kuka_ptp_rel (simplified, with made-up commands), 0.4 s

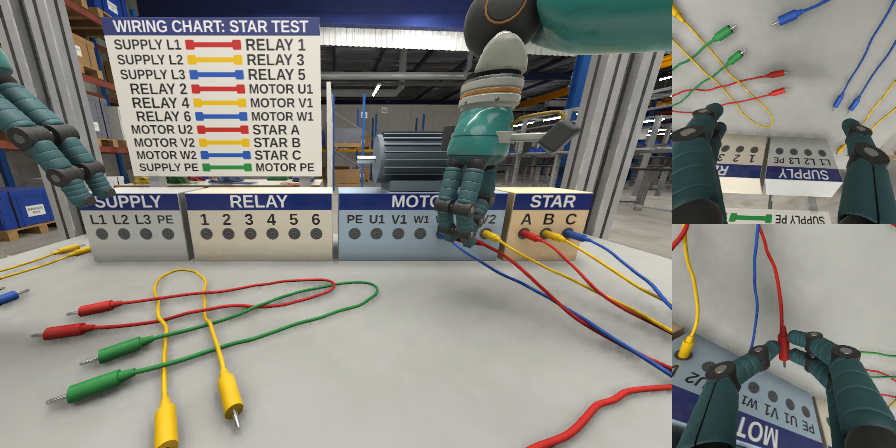R joints 89 58 -59 99 88 -96 -68, 504 -171 93, 3 2 -100, -62 78 -1, 7, tips 0 -13 144, 12 12 146, -12 12 146. L joints 76 91 -44 123 95 -90 -36, 428 309 159, 20 0 -98, -1 100 -1, 126, tips 0 75 145, 12 -74 147, -12 -74 147. Torso joints 452. Base. Head 0 15. Camera 199 0 184, 97 0 -26, 0 -100 0

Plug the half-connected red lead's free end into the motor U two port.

R: PTP_REL {A1 -1.12, A2 -0.60, A3 0.02, A4 -12.66, A5 -3.72, A6 1.60, A7 15.46}
R: GRIP(0.0)
